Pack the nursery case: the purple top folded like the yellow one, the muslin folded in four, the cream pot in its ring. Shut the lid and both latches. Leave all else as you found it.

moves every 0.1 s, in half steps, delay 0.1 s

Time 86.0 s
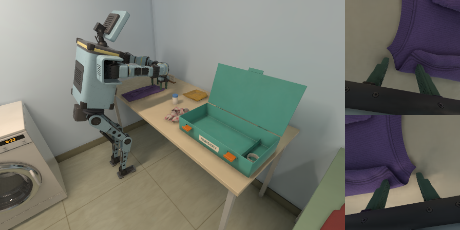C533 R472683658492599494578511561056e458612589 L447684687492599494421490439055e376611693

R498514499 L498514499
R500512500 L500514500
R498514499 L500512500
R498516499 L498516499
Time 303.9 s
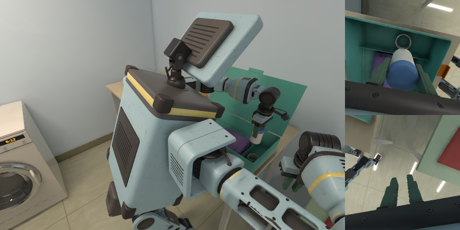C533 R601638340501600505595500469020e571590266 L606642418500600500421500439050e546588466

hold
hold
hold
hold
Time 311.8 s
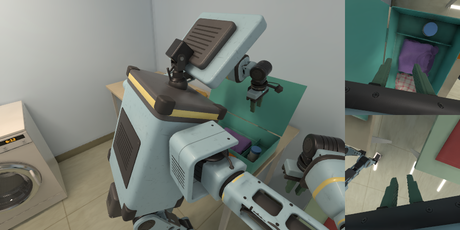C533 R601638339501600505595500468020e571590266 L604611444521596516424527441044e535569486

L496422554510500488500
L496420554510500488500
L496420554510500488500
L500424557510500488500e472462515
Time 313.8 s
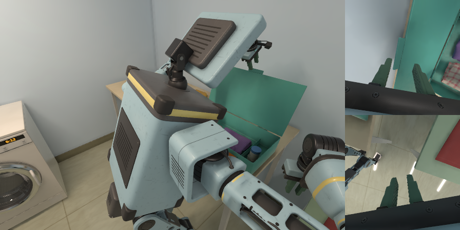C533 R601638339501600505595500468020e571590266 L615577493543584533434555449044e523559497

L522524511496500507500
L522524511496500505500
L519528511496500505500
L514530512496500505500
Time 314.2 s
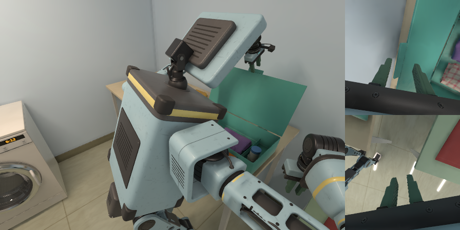C533 R601638339501600505595500468020e571590266 L620582496539587530431550447044e528562493

L512530510497500503500
L511528509497500503500
L506518505
hold
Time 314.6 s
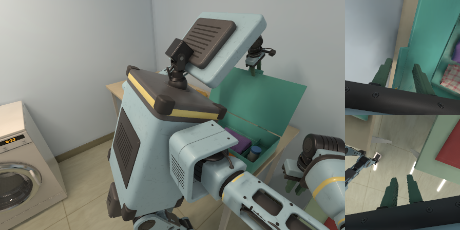C533 R601638339501600505595500468020e571590266 L622589498537589528430546446044e530564492

hold
hold
L494498495500500500488
L486496491
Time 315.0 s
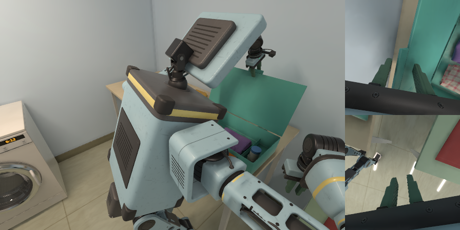C533 R601638339501600505595500468020e571590266 L621589497537589528430547446037e529564493

L483496489501500498500e487490515
L483498489
L483498486
L482498485
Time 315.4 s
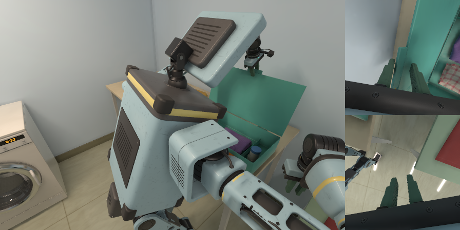C533 R601638339501600505595500468020e571590266 L618588495538588529430547446032e526563496

L480496483
L479496485
L480496486
L482496485
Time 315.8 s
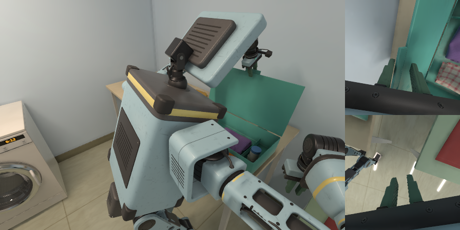C533 R601638339501600505595500468020e571590266 L613587491538588529430547446032e524563499

L482496485
L482498485
L482498485
L480498486
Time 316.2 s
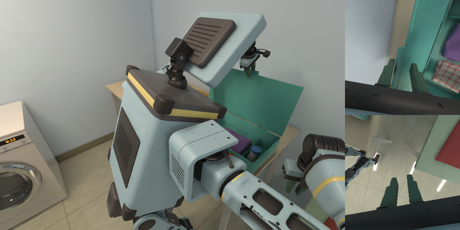C533 R601638339501600505595500468020e571590266 L610586488538588529430547446032e522562501

L480498486
L482498485
L483498486e493488502
L485498487
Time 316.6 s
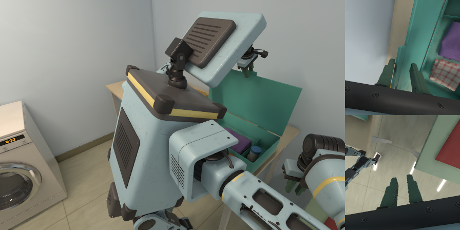C533 R601638339501600505595500468020e571590266 L605586485537588529430547446032e520561502

L485498487501500498500
L482496487
L483498489
L485498487501500498500
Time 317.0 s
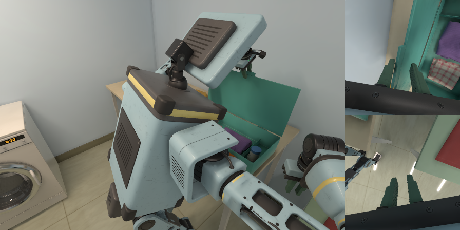C533 R601638339501600505595500468020e571590266 L602586482538588529431548446032e518560503

L483498486
L480500486
L480502486
L483502486501500498500
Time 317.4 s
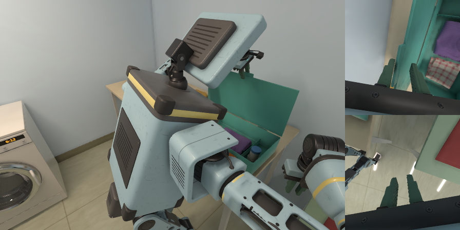C533 R601638339501600505595500468020e571590266 L598586479539587530431549447032e516560505

L483502486
L482504485
L480506483
L478508482501500498500
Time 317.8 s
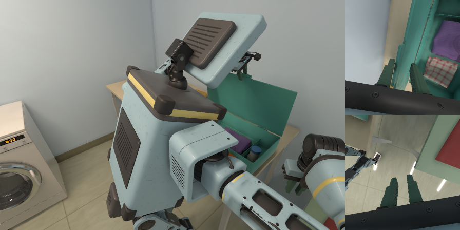C533 R601638339501600505595500468020e571590266 L594586476540587531432550447032e515560506

L477510484
L477510484
L477510481502500501500
L477510481503500500500
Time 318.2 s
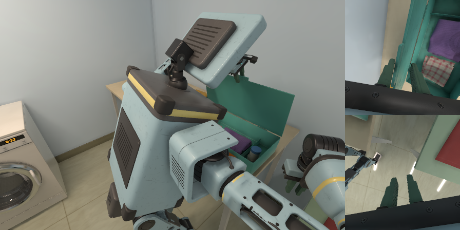C533 R601638339501600505595500468020e571590266 L589588472540586532432551448032e514561507

L478510482e492494504
L479512485
L479512485
L478514482501500498500
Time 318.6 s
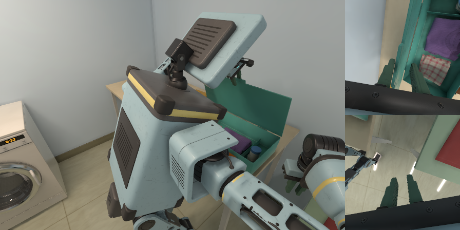C533 R601638339501600505595500468020e571590266 L584591468541585532432552448032e513560508

L478514482
L479512485
L488508490
hold
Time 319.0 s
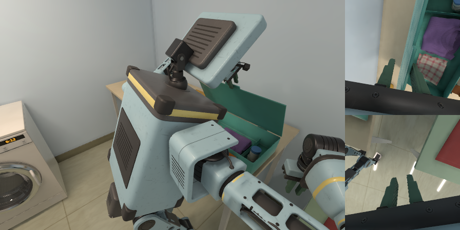C533 R601638339501600505595500468020e571590266 L580593465542585533433553448032e512561508

hold
hold
hold
L494506495500500497512
L486512488
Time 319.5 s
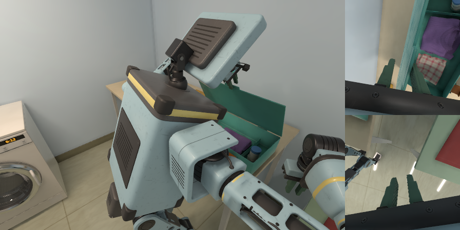C533 R601638339501600505595500468020e571590266 L579594465542585533433553448040e512561508

L480516486
L480516486
L482516487
L483516486501500498500
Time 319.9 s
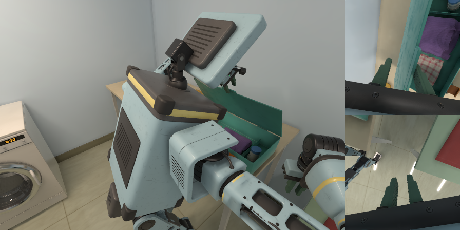C533 R601638339501600505595500468020e571590266 L575597462543584533433554448044e512562509

L482518485
L482522485e500498500
L482522485500500500500e496488499
L482522485e494480495
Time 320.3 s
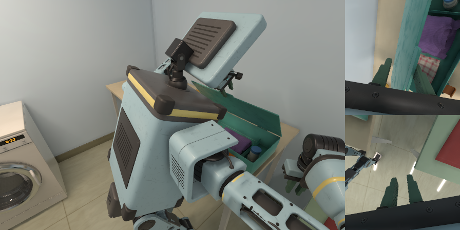C533 R601638339501600505595500468020e571590266 L571602458544584533434555449044e512561508

L480522486501500498500e499490494
L480522486e503498497
L482522485
L483522486
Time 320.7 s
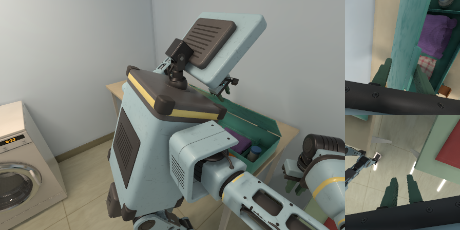C533 R601638339501600505595500468020e571590266 L567607455544583534435556449044e513560507

L485526487500500500500
L485526487501500498500
L483526489
L483524489
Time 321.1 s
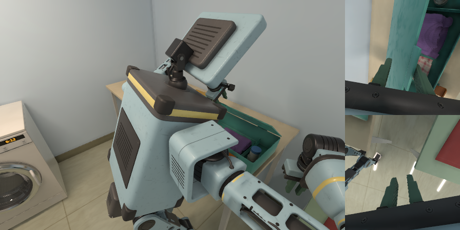C533 R601638339501600505595500468020e571590266 L563612452545582534435557449044e515562506

L485526487
L486528488501500498500
L488528490
L488528490
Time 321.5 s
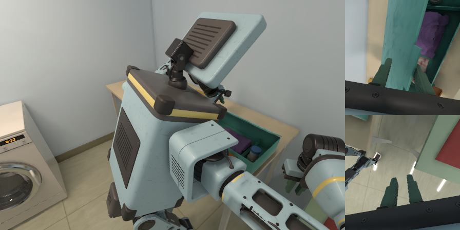C533 R601638339501600505595500468020e571590266 L560618449546582535435557450044e518564505

L488528490
L488528490
L488528490501500498500
L489528491
